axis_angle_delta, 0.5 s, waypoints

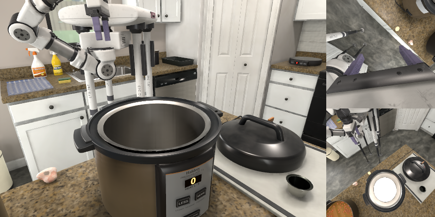R 471 120 398, 8 8 -99, 99 14 9, 101. Camera 1226 447 436, -91 -13 -38, -14 99 -1

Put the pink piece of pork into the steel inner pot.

position: 11.3 -0.6 -8.8; rotation: -0.05 -0.11 -0.99 25.0; gripper: 8.0
